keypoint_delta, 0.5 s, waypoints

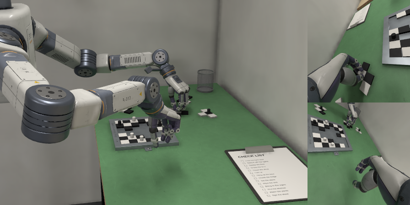R 22 529 1101, 0 100 0, 60 0 80, 30, tips 15 24 124, 24 70 125, 6 69 125, -10 40 66, -21 39 60. L 100 607 1578, 0 100 0, -75 0 66, 6, tips 15 -36 124, 24 -57 125, 6 -59 125, -10 -41 60, -21 -40 54. Base. Camera 1432, 0 35 94, 100 0 0

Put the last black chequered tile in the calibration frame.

Rt500500500i500500500m500500500l500500500 L499477499505501496495501504t500497499i500501500m500502499r500501500l500501501 B500500500
